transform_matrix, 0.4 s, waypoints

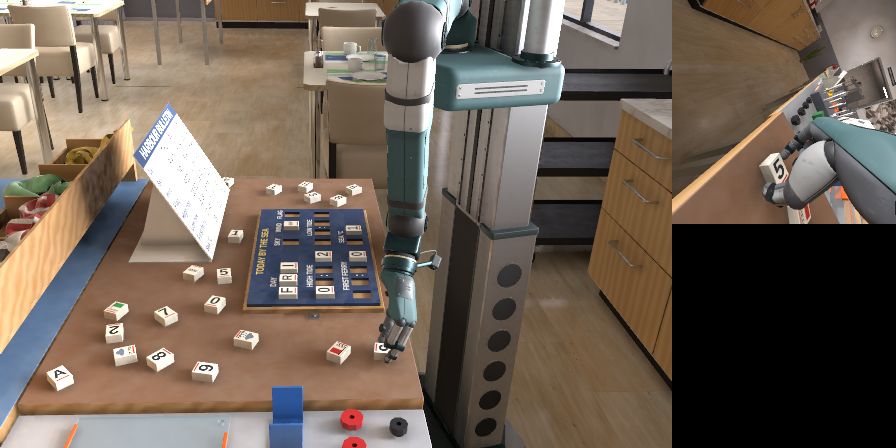R 274 340 821, 33 -5 -94, 14 99 0, 25, tips 15 19 124, 15 75 125, 6 43 74. Base. Camera 635 1239 1540, -25 -86 -44, -96 27 2
matrix: -0.935 0.140 0.325 0.274 0.131 0.990 -0.048 0.340 -0.329 -0.002 -0.944 0.821; gripper: 0.025; thumb: 0.015 0.019 0.124; index: 0.015 0.075 0.125; middle: 0.006 0.043 0.074
base: 0.000 0.000 0.000

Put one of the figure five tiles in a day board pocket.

matrix: -0.935 0.139 0.325 0.274 0.131 0.990 -0.048 0.340 -0.329 -0.002 -0.944 0.821; gripper: 0.001; thumb: 0.015 0.027 0.124; index: 0.015 0.064 0.125; middle: 0.006 0.044 0.074
